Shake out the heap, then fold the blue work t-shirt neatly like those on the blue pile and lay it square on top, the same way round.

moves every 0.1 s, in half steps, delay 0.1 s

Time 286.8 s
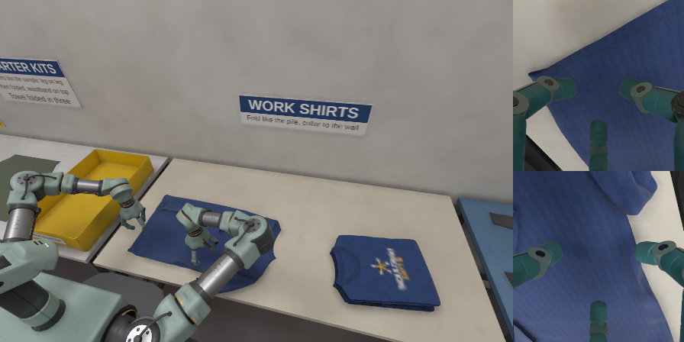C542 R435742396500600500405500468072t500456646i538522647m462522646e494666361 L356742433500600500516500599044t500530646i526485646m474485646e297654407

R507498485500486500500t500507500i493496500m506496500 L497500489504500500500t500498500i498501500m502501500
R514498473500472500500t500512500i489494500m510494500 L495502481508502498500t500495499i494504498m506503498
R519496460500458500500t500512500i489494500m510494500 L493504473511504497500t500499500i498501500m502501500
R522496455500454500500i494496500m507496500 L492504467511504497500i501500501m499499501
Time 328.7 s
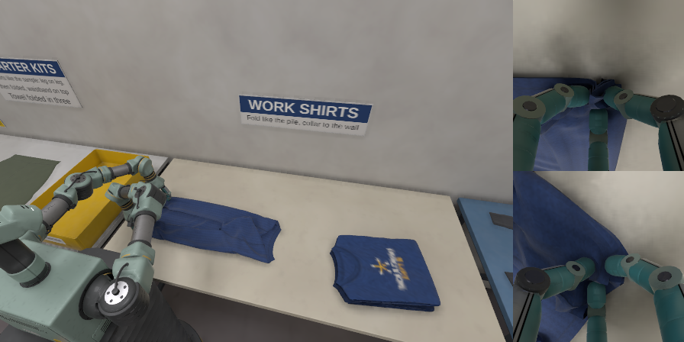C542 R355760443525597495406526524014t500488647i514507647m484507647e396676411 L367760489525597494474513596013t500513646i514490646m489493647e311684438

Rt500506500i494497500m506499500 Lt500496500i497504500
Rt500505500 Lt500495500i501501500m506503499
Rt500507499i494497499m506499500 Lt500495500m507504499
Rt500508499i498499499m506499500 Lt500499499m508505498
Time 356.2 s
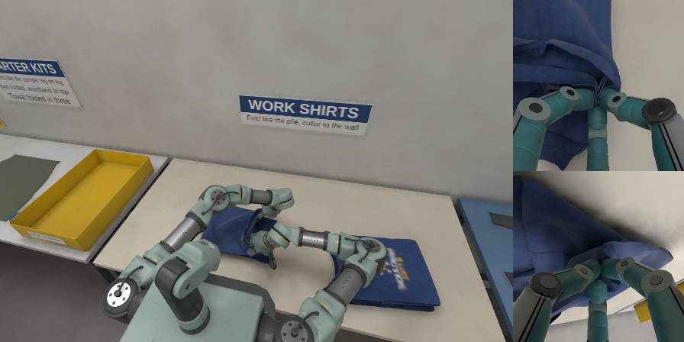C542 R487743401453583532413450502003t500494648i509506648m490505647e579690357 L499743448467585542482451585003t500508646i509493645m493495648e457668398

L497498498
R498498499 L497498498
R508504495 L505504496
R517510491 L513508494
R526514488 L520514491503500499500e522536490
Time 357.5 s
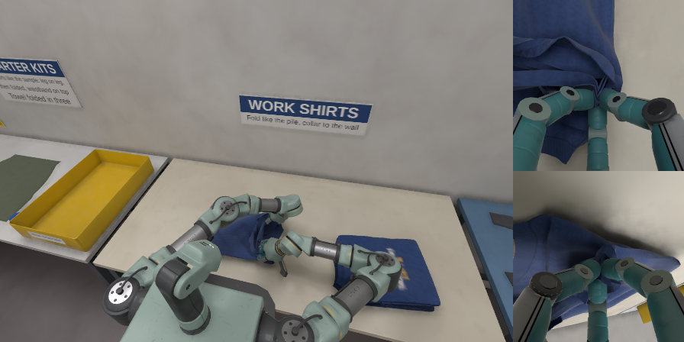C542 R497750397452581533414449501003t500494648i509506648m490505647e587694347 L508750446468584544482449584003t500508646i509493645m493495648e464677394

L510506492501500498500
hold
L497498498
R497498498
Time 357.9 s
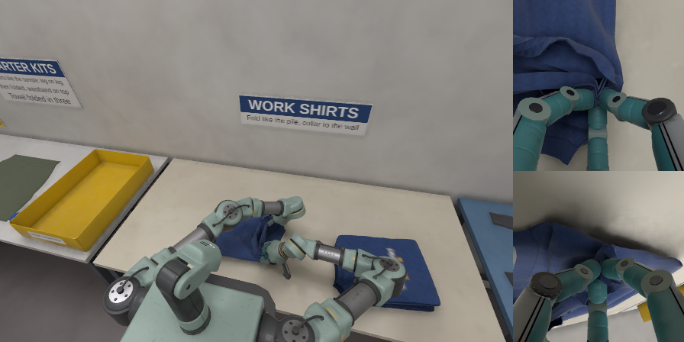C542 R500751396451581533415448501003t500494648i509506648m490505647e589695344 L510751445468584544482449584003t500508646i509493645m493495648e467680392

hold
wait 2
R499496497t500516490i480487486m518491488 L497496498t500488493i487509491m518512486
Rt500497497i497497495m502500496 L497494498t500504498i501501498m501502495
R499494497t500475499i517509499m484510500 Lt500523500i518491501m482490498
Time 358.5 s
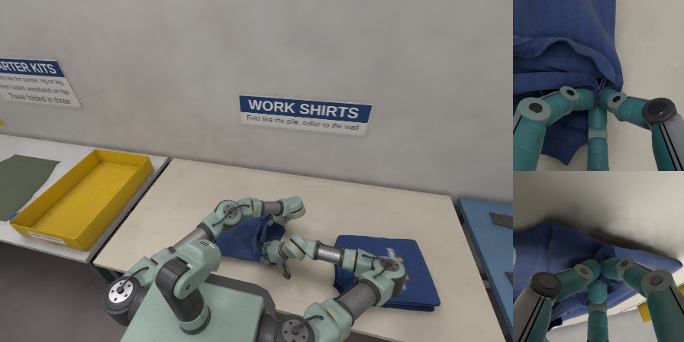C542 R500751396451581533415448501003t500493648i509506648m490505647e589695344 L510751445468584544482449584004t500509646i509493645m492495648e467680392

R498492499t500471499i524513499m477514500 L499492497t500525501i524487502m475486500
R498492499t500472500i526514501m476515502 Lt500527501i524487502m474485501
R499492497t500486499i515508500m486509500 L499492497t500513500i513493501m485491501
R499494497i506503500m495503500 L498492496m494497500
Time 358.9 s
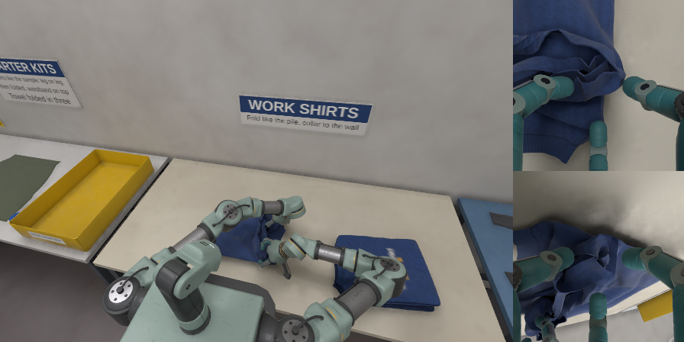C542 R500751396451581533415448501055t500464647i531518647m469518647e589694344 L510751445468584544482449584056t500536647i531482647m470482647e467680392

R501494498t500499500i501501500 L498492496
R501494498 L499492495
R501492498 L498492496
L499492497
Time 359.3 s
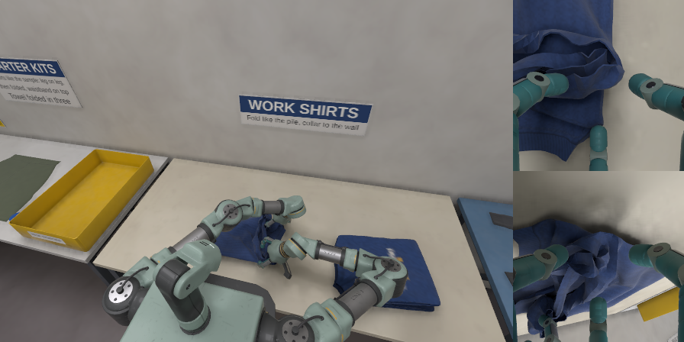C542 R500750396451581533415448501061t500461647i534519646m466519646e590694343 L511750445468584544482449584061t500539646i533481647m467481647e467680392

R499492497
L498494496
hold
hold
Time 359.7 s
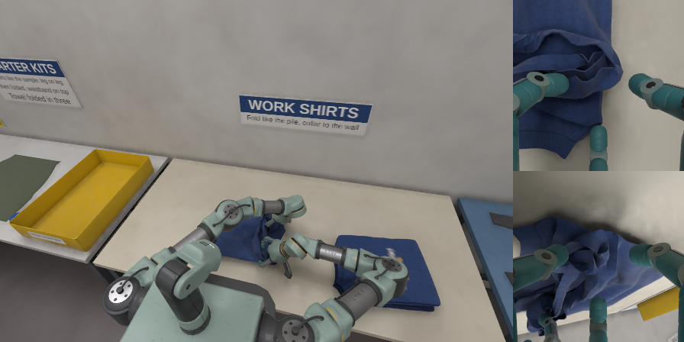C542 R501749396451581533415448501061t500461647i534519646m466519646e590694343 L511750445468584544482449584061t500539646i533481647m467481647e467679391

hold
hold
hold
R497498498
R496498500
L494496499
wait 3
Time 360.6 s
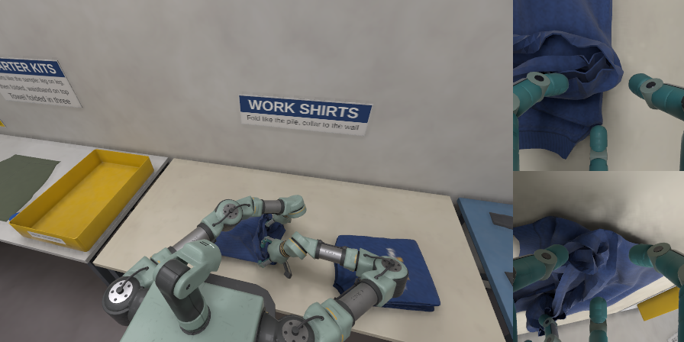C542 R500749396451581533415448501061t500461647i534519646m466519646e590694343 L511749445468584544482449584061t500539646i533481647m467481647e467679392

hold
R499464497497492489500t500505500i496498500m504498500 L499464497490508497500t500495500i496502500m505502500
R501432498496484476500e485422540 L499430497484518492500
R498412499495476466500t500505500i496498500m504498500e476392556 L498412499477528488500i496503500m505503500
R496416500494472464500t500505500i496498500m504498500 L494416499473534486500t500496500i496503500m504503500
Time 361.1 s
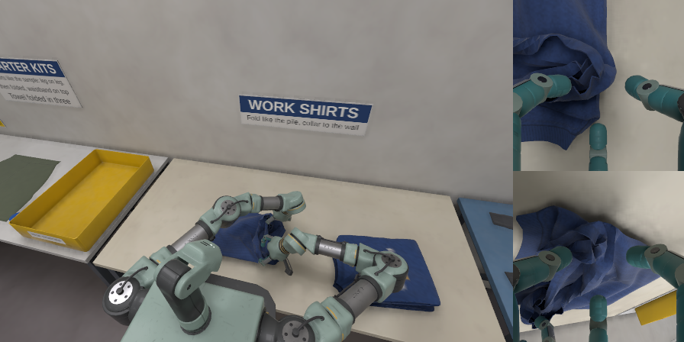C542 R501744396455584530412453498054t500465647i531518646m469517646e589690345 L511744445472586542485453587054t500535646i531482647m470482647e466676393

R490430501492468463500i496498500m504498500 L490430501473536486500t500499500i498501500m502502500
R486440503491466464500t500503499i497498499m503498499 L486440503475538487500t500493498i492505497m508505497
R480450506491466464500t500508498i490494497m510494497 L481450505478540487500t500498500i497501499m503502499
R474456508490466466500t500502500i498498500m502499500 L476454509479542485500t500493498i491505497m510505497
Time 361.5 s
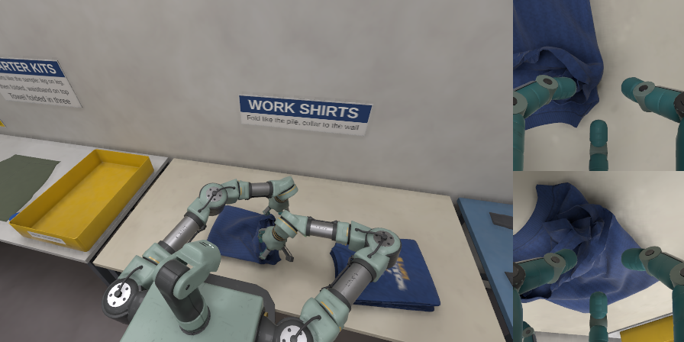C542 R500734396468592520406471484045t500470646i527516646m473515646e583674354 L510734445485593533500466594042t500530646i525486645m476486646e456666399

R468462511490466466500t500505499i494496498m506496498 L470462510479542485500t500500501i500500501m500500501
R465468512490466466500t500496501i504502502m496502502 L467466513479542485500t500501501i503499502m496498502
R464476513490466466500 L465476512479542485500
R464484513490466466500 L467482513479542485500i503498501
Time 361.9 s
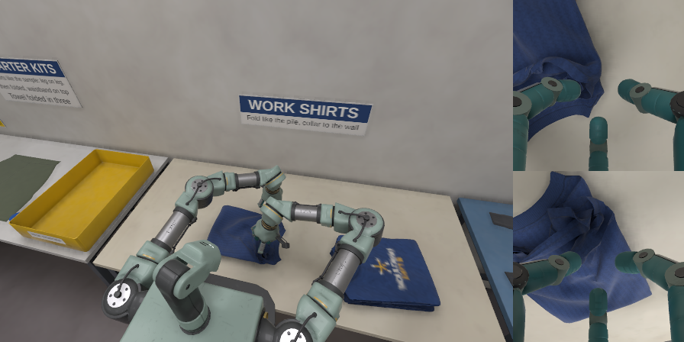C542 R496729398482598511406486468037t500473646i523513645m477513645e572662364 L507729447499597524519477595040t500529646i524486646m477487646e444663404

R462490512490466466500 L467490513482542484500t500501500
R462494512487466467500m499501500 L467494513485542482500
R461496511486468466500 L465496512488542481500
R459498513485468467500 L464498513489542479500
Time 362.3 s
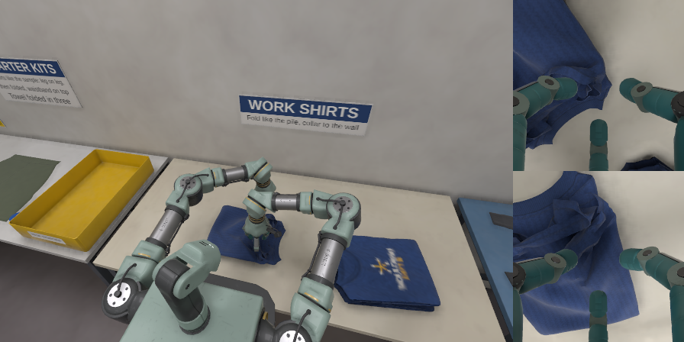C542 R491727400499600503413500452044t500470646i526515647m474515647e558654372 L503727449511598513539483591044t500530646i526485647m474485647e434663408

R457500514485468467500 L461500514489542479500
R457500514485468467500 L460502516489542479500
R455504513483468466500 L460504516488540481500
R456504511485470467500 L463504515490538482500
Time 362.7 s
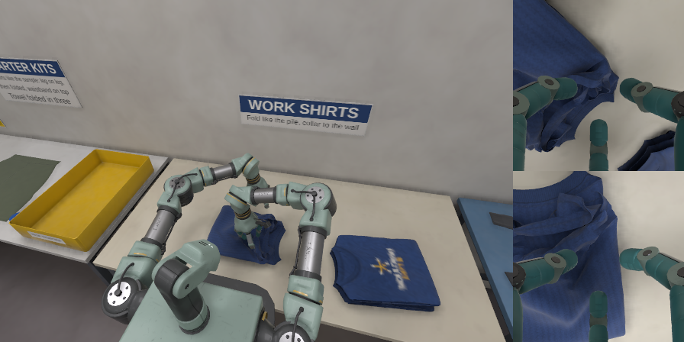C542 R486728402516599496423510437044t500470646i526515647m474515647e540649378 L497728451524597503556483581044t500530646i526485647m474485647e425667411

R465504507489478475500 L473502510492528486500
hold
L494498499
hold
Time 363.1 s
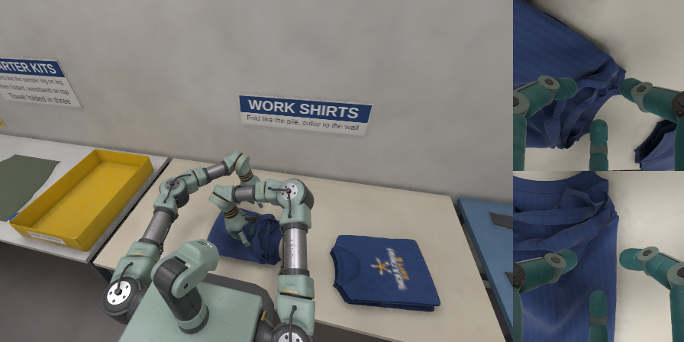C542 R480728404530595492432515428044t500470646i526515647m474515647e524647381 L493728453531595495566482573044t500530646i526485647m474485647e420670412

hold
hold
L499498497
hold
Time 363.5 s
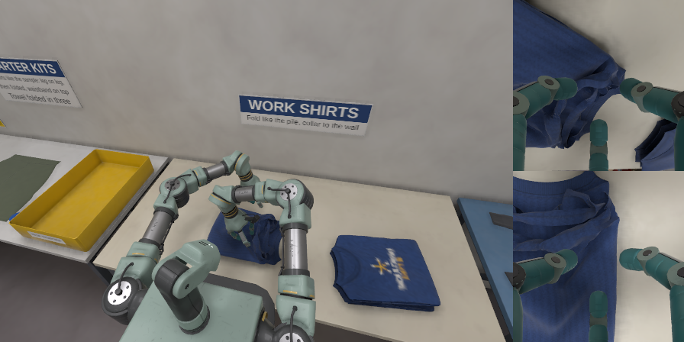C542 R481728404530595493433516428044t500470646i526515647m474515647e523647381 L493728453531595495567482573044t500530646i526485647m474485647e420670412

R502498497 L502498497
R504498498 L503500495
hold
hold
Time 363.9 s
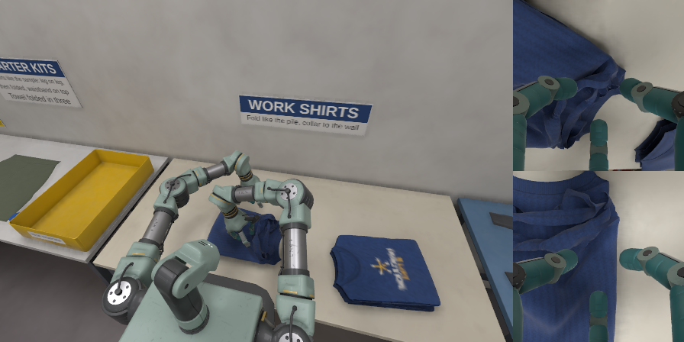C542 R481728404530595493433516428044t500470646i526515647m474515647e523647381 L493728453531595495566482573044t500530646i526485647m474485647e420670412

hold
hold
B500503500
B500512500
R499498497 B500526500
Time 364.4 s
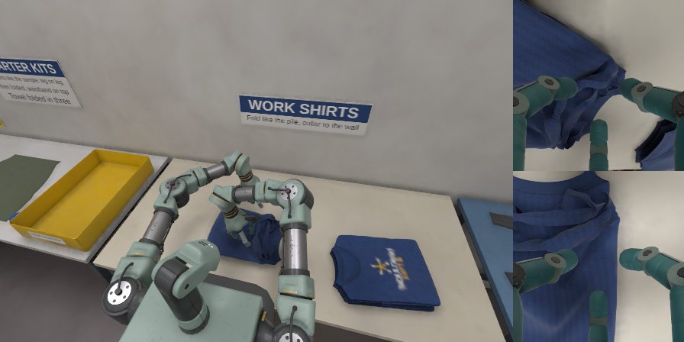C542 R481728404530595493433516428044t500470646i526515647m474515647e523647381 L493729453531595495567482573044t500530646i526485647m474485647e420670412

L491496499500502500500 B500539499
L486496501 B500550499
B500558500
B500562500
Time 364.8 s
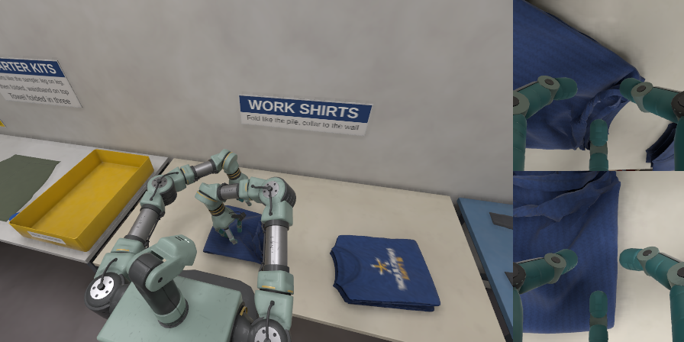C542 R465729408530595493433516428044t500470646i526515647m474515647e509647384 L477729457530595495567483572044t500530646i526485647m474485647e406670415

B500561499
B500557499
B500549500
B500539500
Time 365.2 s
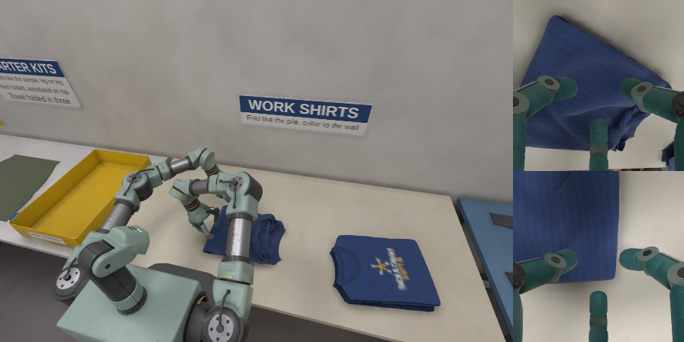C542 R441729414530595492433516428044t500470646i526515647m474515647e486647390 L453728463531595495567482572044t500530646i526485647m474485647e383670421

B500527500
hold
hold
hold
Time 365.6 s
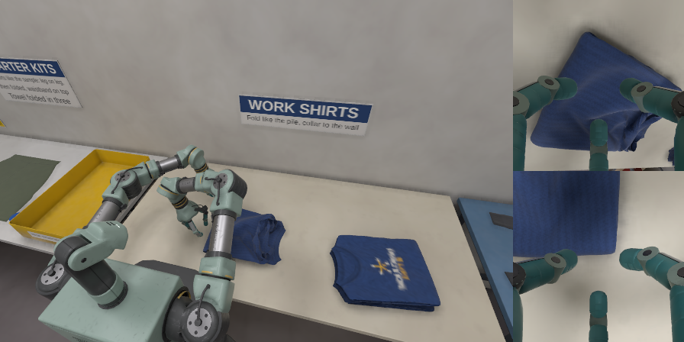C542 R431729416530595492433516428044t500470646i526515647m474515647e475647393 L444728466531595495567482572044t500530646i526485647m474485647e372670424

hold
L494498499
hold
hold
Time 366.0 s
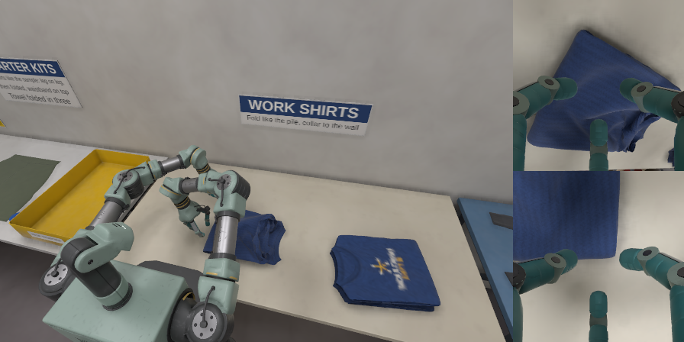C542 R433729416530595493432516428044t500470646i526515647m474515647e475647393 L446728465530595495568483572044t500530646i526485647m474485647e372670424

hold
hold
R504532498 L502532492
R504564498 L501564491497500501500
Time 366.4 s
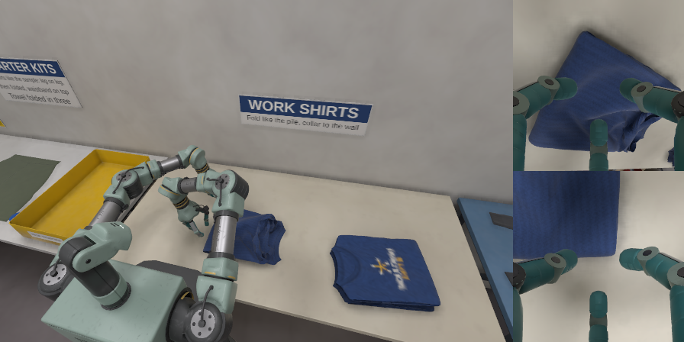C542 R432729416530595493432516428044t500470646i526515647m474515647e475647393 L445729465530595495567482572044t500530646i526485647m474485647e372670424

R504592498 L499592490
R504596498 L501596491
R507590497 L503590490497500501500
R507580497 L504580489
